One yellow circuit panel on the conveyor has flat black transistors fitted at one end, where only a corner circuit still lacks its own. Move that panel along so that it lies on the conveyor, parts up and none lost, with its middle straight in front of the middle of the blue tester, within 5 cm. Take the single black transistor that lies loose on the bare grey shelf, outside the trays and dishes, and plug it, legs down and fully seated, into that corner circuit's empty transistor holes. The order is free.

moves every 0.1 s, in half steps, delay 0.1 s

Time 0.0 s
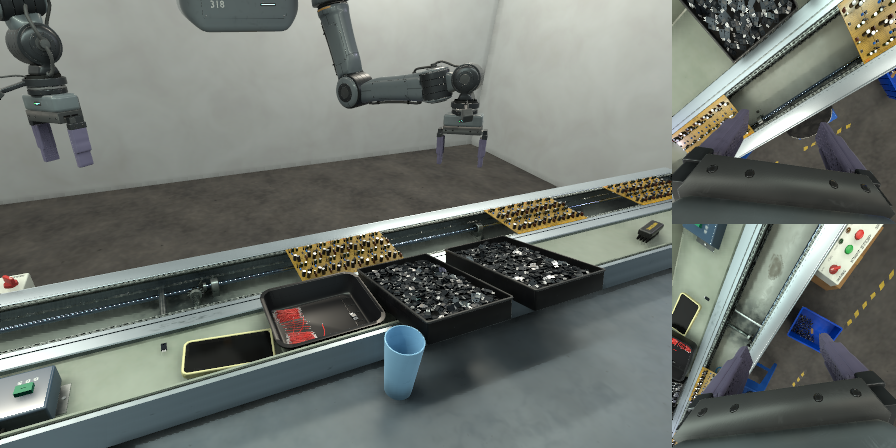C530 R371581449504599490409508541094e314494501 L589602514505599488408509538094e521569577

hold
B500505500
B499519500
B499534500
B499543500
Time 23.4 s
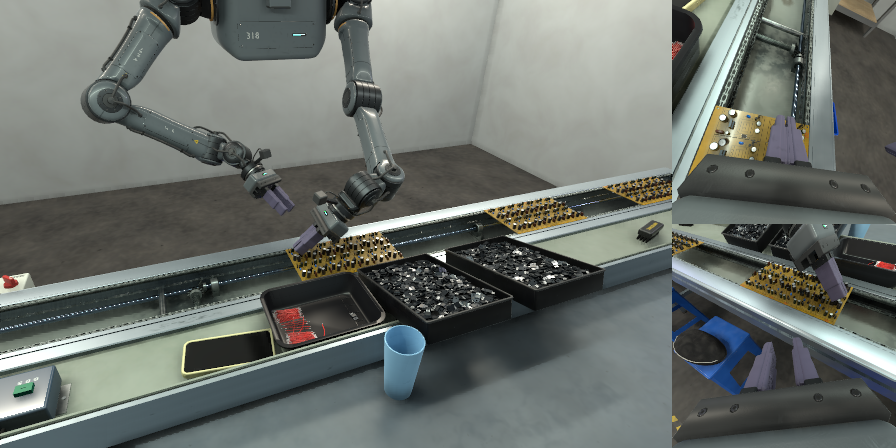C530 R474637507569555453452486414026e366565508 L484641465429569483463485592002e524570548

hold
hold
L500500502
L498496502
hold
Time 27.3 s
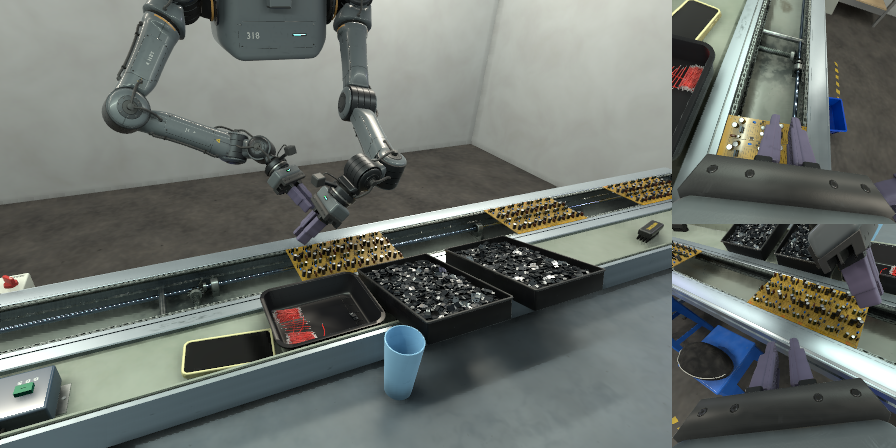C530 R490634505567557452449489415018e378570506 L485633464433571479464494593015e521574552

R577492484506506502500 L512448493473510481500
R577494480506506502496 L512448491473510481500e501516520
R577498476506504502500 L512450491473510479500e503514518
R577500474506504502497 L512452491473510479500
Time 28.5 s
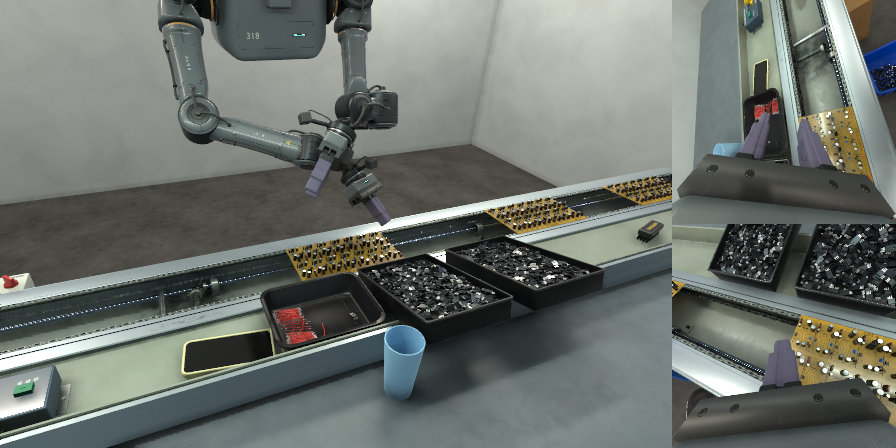C530 R540634488559565453439498421000e420576511 L493600459458572444497560580040e521583565

R570512463504504502500 L512458491473510481500
R564510465504504500500 L510462492475508481500
R537506480 L506476496483504489500
R510502496
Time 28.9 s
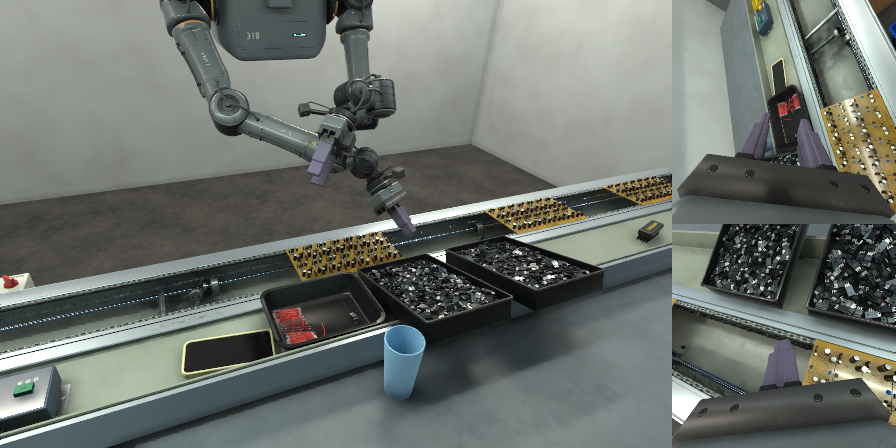C530 R556637480557567453436500423000e439572516 L495590457464565433512574566040e526585569

hold
R498500500500500500500
R500504498
R498534498
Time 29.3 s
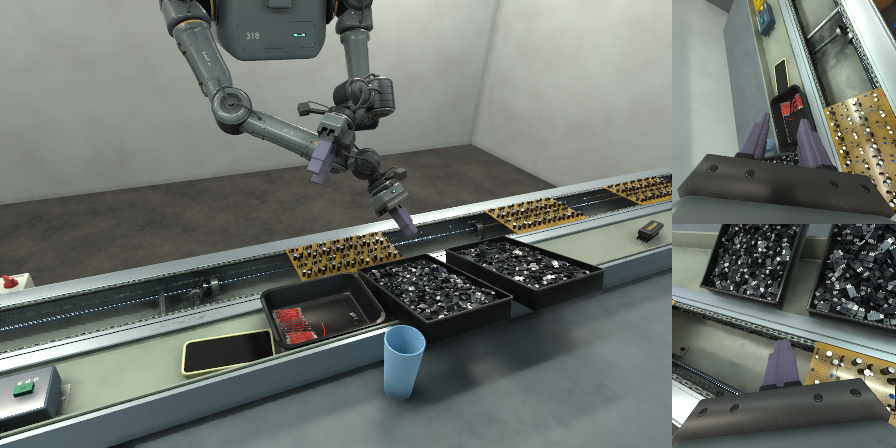C530 R557637479557567453436500423000e441571516 L495589457464564432513576564040e527585570

R494562498
R492556500
R490532498
R480516491
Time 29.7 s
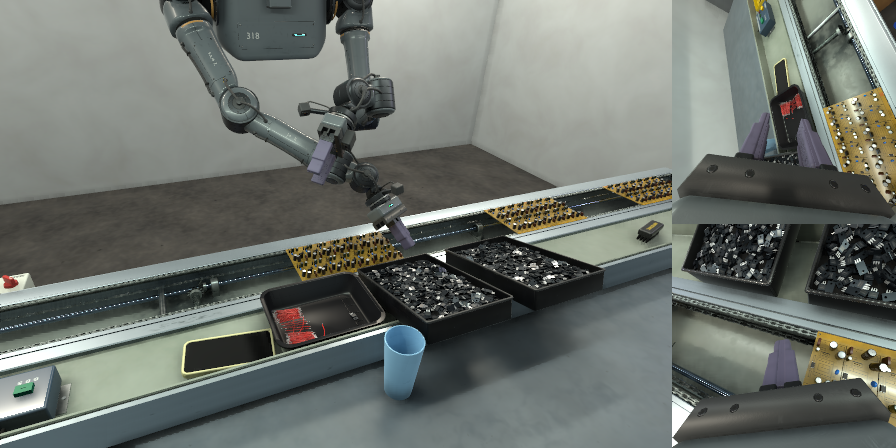C530 R556648479557567453436500423000e444571520 L495589457464564432513576564040e527585570

R467506485 L500500498
R451502480
R441500475
R424502465500504502500
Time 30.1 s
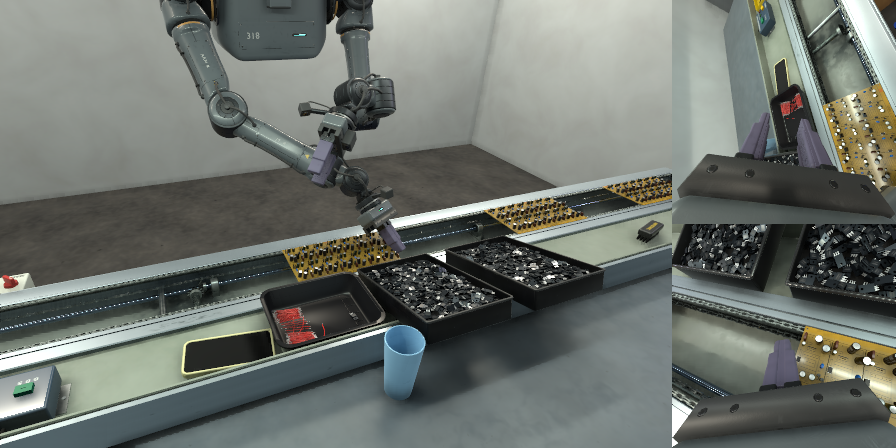C530 R548649476557567453436500423000e437574517 L495589457464564432513576564040e527585570

R412502460500506502500e419514476
R408502460500508500500
R410502462500508500500
R412502462498508500500
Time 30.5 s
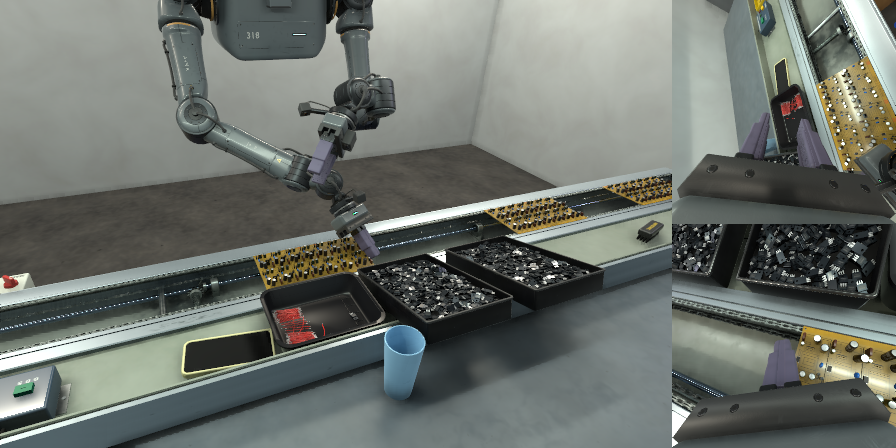C530 R530648468555567451433500426000e420576511 L495589457464564432513576564040e527585570

R410504460498508500500
R410502460500506500500
R412500462500506500500
R414498462500508498500
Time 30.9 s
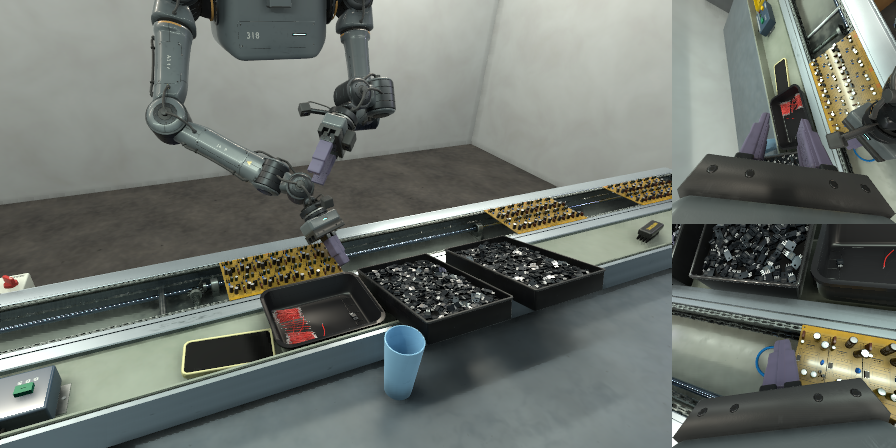C530 R510649460552567447429500429000e403576507 L495589457464564432513576564040e527585570

R414498462498508498500
R412500462498506500500
R412500462500506500500
R412500464500508500500
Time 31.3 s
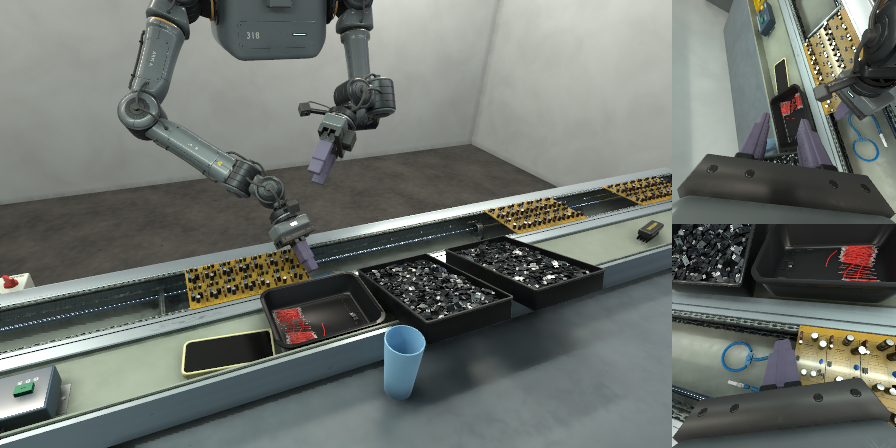C530 R491648452550566444426500433000e388573506 L495589457464564432513576564040e527585570

R412500464498508500500
R412502462498508500500
R412500462500508500500
R414498464500506500500
